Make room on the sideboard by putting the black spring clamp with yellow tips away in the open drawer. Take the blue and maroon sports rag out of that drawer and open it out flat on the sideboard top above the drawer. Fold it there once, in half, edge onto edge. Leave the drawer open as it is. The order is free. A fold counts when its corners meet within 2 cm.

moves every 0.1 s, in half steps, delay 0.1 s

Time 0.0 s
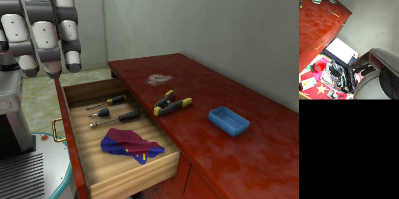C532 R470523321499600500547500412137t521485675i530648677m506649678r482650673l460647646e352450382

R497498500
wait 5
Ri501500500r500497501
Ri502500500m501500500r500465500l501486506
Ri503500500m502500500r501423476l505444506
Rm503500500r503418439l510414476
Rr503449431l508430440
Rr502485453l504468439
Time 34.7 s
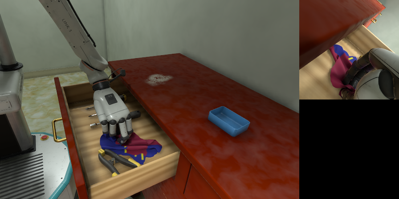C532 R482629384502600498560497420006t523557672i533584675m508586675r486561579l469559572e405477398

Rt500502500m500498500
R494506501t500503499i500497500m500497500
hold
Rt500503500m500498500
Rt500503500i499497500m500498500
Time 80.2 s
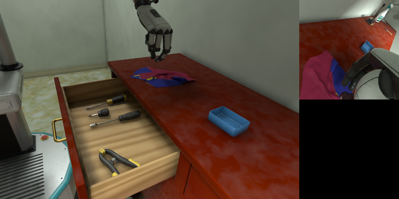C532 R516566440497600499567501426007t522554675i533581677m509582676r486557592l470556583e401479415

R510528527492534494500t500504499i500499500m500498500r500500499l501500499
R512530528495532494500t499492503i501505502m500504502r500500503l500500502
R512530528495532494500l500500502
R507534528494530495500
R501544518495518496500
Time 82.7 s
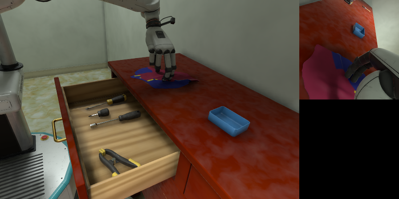C532 R524585440500600499538499407081t522512676i534613678m509614678r486557594l469556585e415504423

R502504487t502497500i500504500m500504500
R503504485t501494500i500510500m500508500
R503504485t501490500i500513500m500512500
R503504485t501485499i500519500m500520500
R502504487t501497500i500502500m500510500
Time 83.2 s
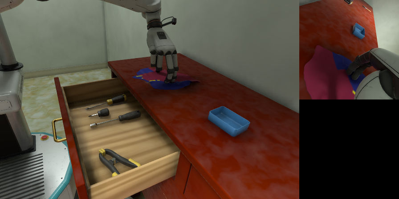C532 R525585437500600499538499407107t522500676i534631678m509626678r486557594l469556585e416504421

Rt501495500i500501500m500512500
Rt501493500i500503500m500514500
Rt501487499i500512500m500522499
Rt501484498i500513500m500527498
Rt501488498m499524497
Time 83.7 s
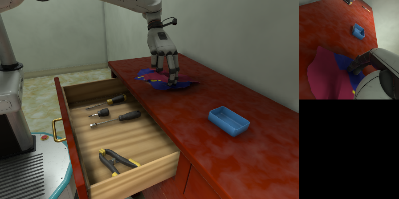C532 R526585436500600499538499407137t523488676i534643678m509650677r486557594l469556585e416504421

R497502498t501494498i500506498
Rt500498499i500503499m500505499
Rt500500499i500504499m500498501
Rt499502500i500505498m500489502
Rt499503501m500488502
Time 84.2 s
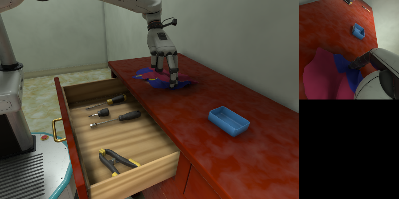C532 R525585436500600499538499407137t523483674i534648677m509658677r486557594l469556585e416504421

Rt499505501i500501500m500491501
Rt499505501m500494501
Rm501495501
hold
Rt500502501i500499500
Rm500497501
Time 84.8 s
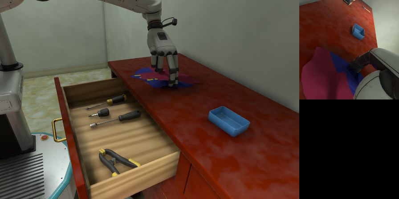C532 R525585436500600498538498407137t522488675i534649677m509649678r486557594l469556585e416504421

hold
hold
hold
Rt500501500m500499500
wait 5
Rm499500500
Rm499500501
hold
hold
Rt501501500
hold
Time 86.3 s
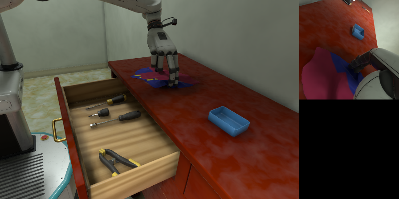C532 R526585436501600498538498408137t522489675i534648677m509649678r486557594l469556585e416504421

hold
hold
Rm500500499
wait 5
Rt500501500
Rm500500501
hold
hold
hold
hold
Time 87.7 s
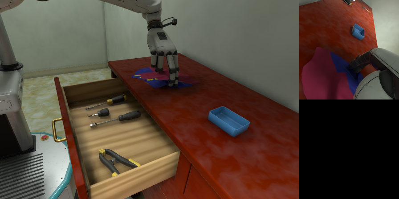C532 R525585436500600498538498407137t522489675i534648677m509649678r486557594l469556585e416504421

Rm500501500
hold
Rt500501501
hold
R497498498
R497476498
R495452496502496501500t499509502i500493501m500497500
R489434495503486502500t499512501i500487501m500491500
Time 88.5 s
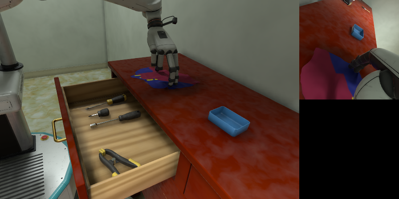C532 R525580436500600499539499408135t522491676i534646677m509649678r486557594l469556585e415501420

R481436489505476504500t499513501i500485501m500488500
R479446485504468505500t500509499i500487500m500488500
R479458485504468505500t500509499i500488500m500488500
R478464486504468505500t500510500i500488500m500488500
R478464486505466504500t500513500i500488500m500488500
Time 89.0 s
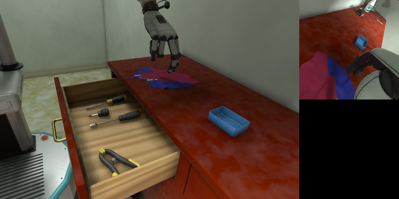C532 R520567433495600502563504422096t521510677i534623678m509630678r486557594l469556585e405482413

R476464485506466505500t500511500i500488500m500488500
R476464485505468506500t500509500i500488500m500488500
R478464486506468505500t500509500i500488500m500488500
R478466486506468505500t500509500i500489500m500488500
R480466483505468504500t500509500i500495500m500488500
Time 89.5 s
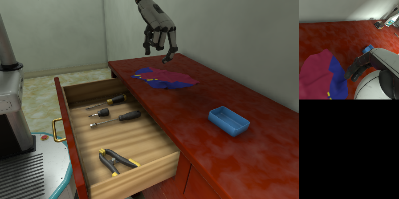C532 R514558429489599504584511446060t521526677i534604678m509610678r486557594l469556585e395469405

R479466485505468506500t500498500i500499500m500499500
R479466485505468506500t501510498i499493499m500495498r500500498l501500498
R479468487506470505500t500501500i500498500m500497500r500500499l501500500
R483474490505476504500t500504500r499500500
R488482493503482502500t499500500i501500500m500500501r500500501
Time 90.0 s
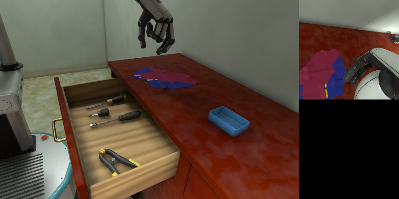C532 R509550426484599504595517473048t522532676i533599678m509602678r486557593l470556584e388463398

R492490497t501514497i499493499m500495498r500500497l500500498
Rt500500501i500501500m500498500r501500500l500499500
Rt500497501r500500501
Rl500500501
R503500500500500500500t500501500i500498500m500498500
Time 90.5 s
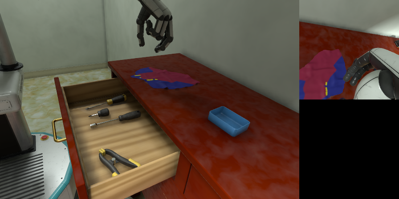C532 R508549426483598504596517476045t521534677i534600678m509600678r486557594l470555585e387462398

R522512504500498497500i500499500m500499500
R544526507501496496500t500508499i500497500m500497499r500500497l501500498
R567538510499492494500t500501500i500501500m500499500r499500500l501500500
R583544509499492492500t500506499i500497500m500497499r500500499l501500499
R586550508498492489500t500498500i500499500m500499500r500500501l500500501
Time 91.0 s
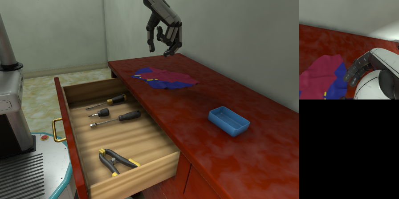C532 R522557428486599502597514481038t522539676i534598678m509597677r486557593l470556584e399471400

R587550509499492487500t500503500i500498500m500499500
R586548511501492486500t500496501r500500501
R587548514501492486500
R587550514499492487500
R583554511499492487500i500501500
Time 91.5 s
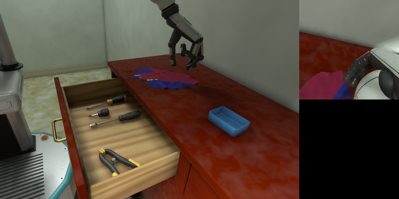C532 R546571431494600500599506489038t522537677i533596678m509596677r486557594l470555584e416493404

R558558505501494488500
R532560504
R513550502500500493500
R503538502t500503500i500498501m500498501
R496518502t500504499i500499500m500499500
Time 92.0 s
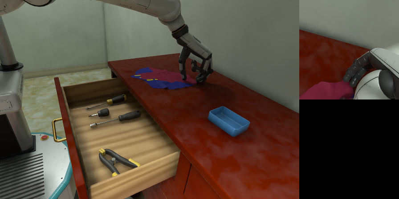C532 R556585432499600500600501492038t521536677i533596678m509596678r486557594l470555584e422505405

R492512501t500510498i500498499m500497499r500500498l501500498
R490512500t501516497i500494499m500494498r500500496l501501496
R491510499t502517496i499492498m500493498r500500496
R491510499r500500496l501501496
R490508500t500507498i499495499m500496499r500500496l501501497
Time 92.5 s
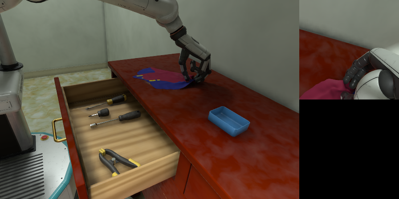C532 R555585432501600500600499492013t523554673i533589676m509588676r486557589l470557580e421503405

R490506500t500503500r500501496l501501497
R488506499r500501496l500501497
R488504499t500502500i500497500m500498500r500501496l500501497
R488504499t500503499m500497500r499501496l500501497
Ri500497500r499501496l500501497
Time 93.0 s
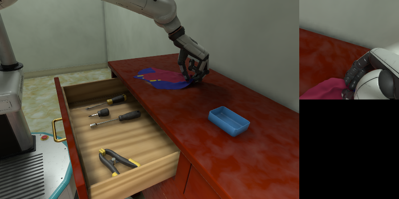C532 R553585433501600500600499492007t523558673i532585676m509585675r486558583l470558575e420501405

R490506500t500503500i500497500m500497500l500501497
R490506500r500502498
R490506500t500502500i500498500
R491506499t500503499i500498500m500498500r500502499
Rt500503499i500497500m500498500
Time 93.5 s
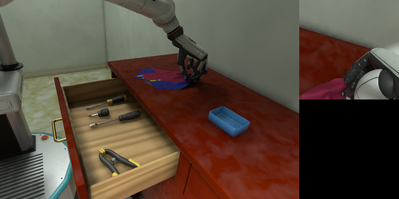C532 R552585433501600500600499492000t523561673i532582676m509582675r486560580l469559572e419499405

Rm500498500
R496506499t500503500m500498500
Rt500504499m500498499
Ri500497499m500497499
Rt500505498
Rt500505499
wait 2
R496498499i499496500m499497499
R494490498t500505498
R491482499t500506498m500496499
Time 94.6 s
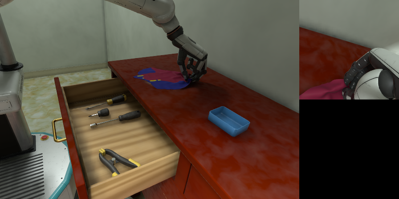C532 R552585433500600500600500492000t522561674i533580677m508580676r486561579l469559572e419499405

R491474499i500496499
R486470499
R478470499t501507498i500495499m500496499
R477470501
R479474502
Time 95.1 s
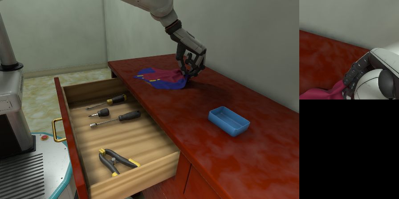C532 R548578432500600500600500492000t523561674i533579677m509578676r486561579l469559572e415492404

R486484502t500509497i499495498
R493492500m499496498
hold
hold
Rm500496499
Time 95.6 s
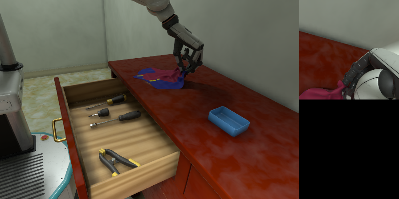C532 R546576433500600500600500492000t522561674i534579677m508578676r486561579l469559572e414490404

hold
hold
Ri499494498
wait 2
R486490502
R468478504
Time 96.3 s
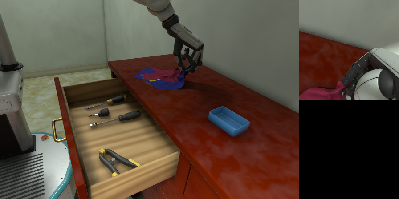C532 R545575433500600500600500491000t522561674i534579677m508577676r486561579l469559572e413489404

R455470504
R449476505
R446484505
R446490505
R448498504
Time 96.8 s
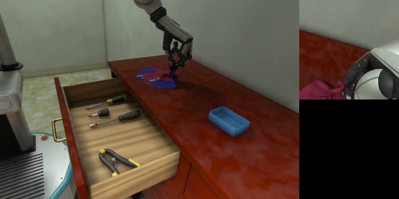C532 R532570434501600500600499492000t522561674i534579677m508577676r486561579l469559572e403476403

R449506502
R452512505
R455516504
R458520504
R462520502
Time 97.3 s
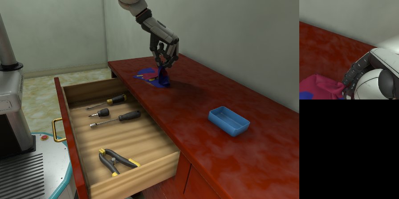C532 R520574435501600500600499492000t522561674i534579677m508577676r486561579l469559572e395469403

R472514502
hold
R497500500500500503500
hold
R498498499
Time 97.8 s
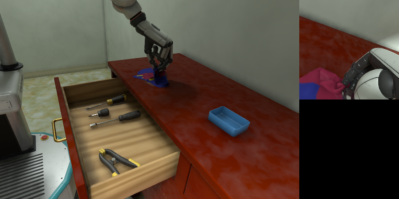C532 R516576436499600500600501491000t522561674i534579677m508577676r486561579l469559572e394468403

hold
hold
R498500499
R490510503
R482522504
R480526507
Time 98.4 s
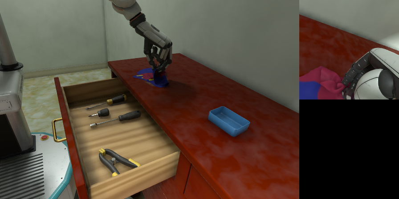C532 R514578436499600500600501492000t522561674i534579677m508577676r486561579l469559572e393468403

R481524506
R488514503t500503499i499498499m500500499r500499502l501499502
Rt499492501i500504500m500506501r500498505l501497508
R498498499t499485502i500508501m501510502r500497511l500498508
Rt499484502i500509501m501510502r500498507l501498509
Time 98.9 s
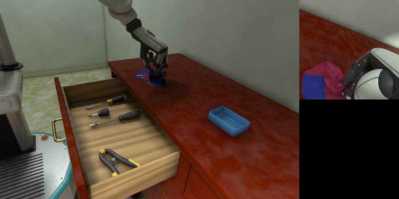C532 R512582437499600500600501492008t522554675i534583677m509583677r486558586l469557579e393468404

Ri500505501l501499506
Rt500497501m500502500r500500503
hold
Rr500500503
Rr500500502
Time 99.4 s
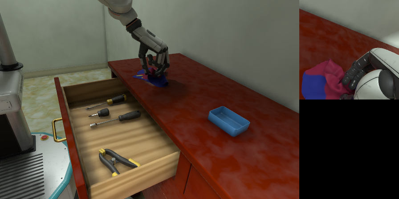C532 R512582437499600500600501492022t521545677i534588678m509588678r486557593l470556585e393468404

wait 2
R486486499
R473472500
R467462501
R467464498
R470460490499500504500
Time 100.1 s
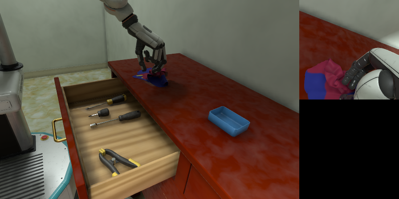C532 R507576437500600500600500491022t521545677i534588678m509588678r486557593l470556585e386463402

R471456479500502507500
R474448461502506511500
R475442450504508515500
R477438443503508517500
R477442446501506518500
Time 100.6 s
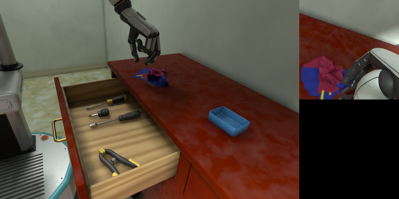C532 R500565430493600501599507488022t521545677i534588678m509588678r486557593l470556585e379458397

R481454454501506516500
R489466467500504510500
R493480482
hold
hold
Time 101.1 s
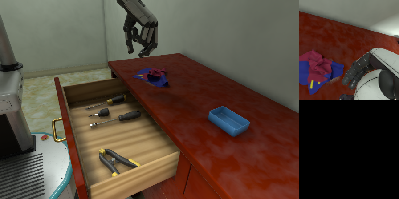C532 R495554420483599503597517484022t521545677i534588678m509588678r486557593l470556585e376456394

hold
hold
R516512509t500504500i500497500m500497500
R535526520500498497500t500506500i500495500m500495500
R551540532499496494500t500506500i500495500m500495500
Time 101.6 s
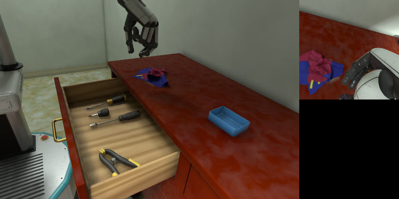C532 R498556421483598503597517484018t521547677i534586678m509587678r486557593l470556585e380458395

R560546536500496493500t500505500i500494500m500495500
R566554538500494493500t500504499i500498500m500498500
R569556538499494492500t501513496i499494498m499494498r500500498l500500498
R566556536499496492500t500503499i500498499m500498499r500500501l500499500
R559556531501496491500t501508497i499495498m500496498r500500498l500500498
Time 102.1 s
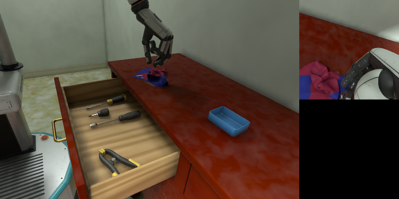C532 R516570431487599500598513488000t522559675i533578677m509579677r486557592l470556584e397471402

R536554519t501511496i499493498m500494497r500500496l501501496
R514552508l501501496
R503542502501500496500t501508498i499495499m500497499r500500496l501501496
R497532500501500496500t499491503i501504501m500505503r500500503l500500503
R492516501499500494500t499488503i501507501m500507503r500500503l500499505
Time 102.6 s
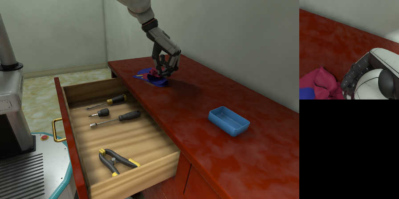C532 R523584435490599501599510490000t522562674i533576677m509576676r486557588l470556579e404477404

R486504499499500492500t499490502i501505501m500505502
R482504501t500489501i500510501m500509501r499500503
R482506501501500496500t500496500i500504501m500504500
R483506500500500497500t500491500i500509500m500508500
R483506500t500495500i500506501m500505501
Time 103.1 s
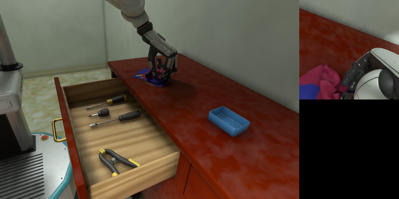C532 R520584436496600501599504490014t521549676i533584678m509584677r486557593l470555585e400473404

R483506500500500500500t501489500i500511500m500511500
R481506499500500500500t501493501i500507501m500507501
R481506499t501488500i500512500m500512500
R481506499499500502500i500508500m500508501
R481508499t500487499i500512499m500512500
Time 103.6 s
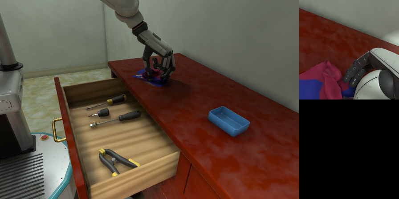C532 R516584436497600501599503490041t522536676i533598678m509598677r486557594l470555585e397471404

R481508499499500502500i500509500
R481508499t500487500i500512500m500512500
R483506500t500488500i500511500m500512500
R484506498499502502500t500485500i500514500m500515500
R484506498t500489499i500511500m500512500
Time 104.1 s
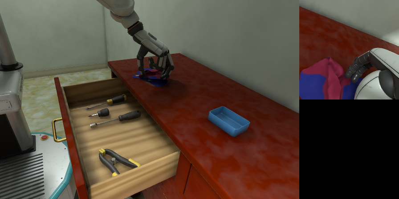C532 R512585436498600500600502490073t522519676i533613677m509613677r486557594l470555585e394469404

R484506498t500486499i500514500m500515500
R484506498t500488500i500511500m500512501
R484506498t500488500i500514499m500515500
R484504498502500501500t500497501i500512499m500513500
R483504500t500497501i500515499m500517500
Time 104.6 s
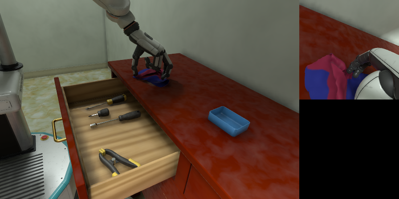C532 R509585436499600500599501490110t522501675i533633677m509631676r486557594l470555585e392467403

R483504500t500494501i500516498m500519499
R486504499t500488501i500516498m500521499
R486504499t500497500i501496501m500507500
R488502499t500497500i500492503m500504501
R494502498499500502500t500494499i500497502m499504501
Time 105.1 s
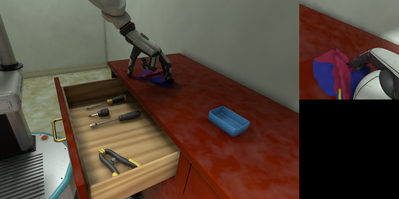C532 R505585437499600500599501490137t522493677i534647676m509656675r486557594l470555585e390465403

Rt500491498i500504500m499504501
Rm499501501
Rm500497501
Rt500499500m500495502
Rm500493502
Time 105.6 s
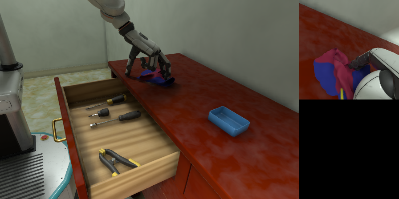C532 R505585437500600500599500490137t521484675i533649677m509659676r486557594l470555585e390465403

Rm500492502
Rm500491501
R496500499m500490501
R496482499m500491501
R495460496t500503501i500494501m500492501
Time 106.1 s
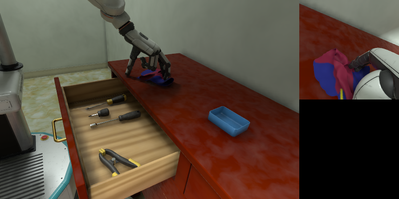C532 R505585437500600500599500490137t521484675i533649677m509650678r486557594l470555585e389465403

R491438486501502506500t500508501i500488501m500492500
R484428474503502510500t500512502i500486501m500489500
R480424463503504512500t500511501i500488500m500489500
R473428456502506514500t500511500i500488500m500488500
R470434453501506516500t500509500i500489500m500488500
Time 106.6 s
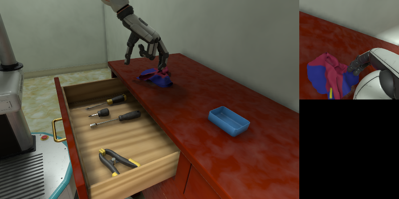C532 R502569432494600501599506488117t522496677i533633678m509636678r486557594l470555585e383460399

R473438456501506516500t500509500i500488500m500488500
R480448463501504513500t500510500i500488500m500488500
R484464474500502510500t500509500i500488500m500488500
R490480483t500509500i500488500m500488500
Rt500509500i500488500m500488500
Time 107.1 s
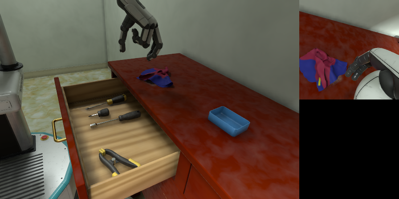C532 R495555422483599503597517484079t521513677i533612678m509614678r486557594l470555585e376456394

Rt500509500i500488500m500488500
Rt500510500i500488500m500488500
Rt500511500i500488500m500487500
Rt500511500i500487500m500487500
Rt500512500i500494500m500488500
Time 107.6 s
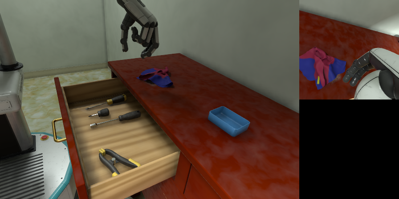C532 R495554421482598503597518484044t522528677i533592678m509594678r486557594l470555585e376457394

Rt500513500i500494500m500494500
Rt500513500m500496500
Rt500503499i500497499m500497499
Rt501510497i499494498m500494498r500501498l500500498
R503504502500504500500t500505500i500495500m500496500r500501500l501500500
